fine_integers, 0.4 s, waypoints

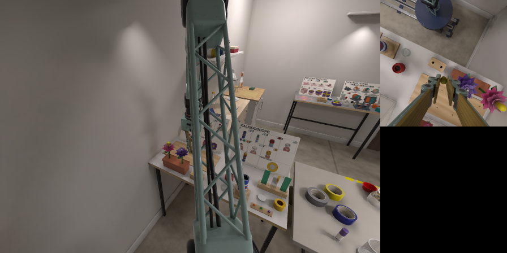R 422 -567 235, -1 0 -100, 95 30 -1, 19. Base. Camera 26 132 884, 44 -74 -51, -86 -51 0
42151,-56653,23494,-18448,-25278,70,1937,0,0,0

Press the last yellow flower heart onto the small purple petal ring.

49844,-58206,25918,-21509,-22900,14,884,-19,1,2
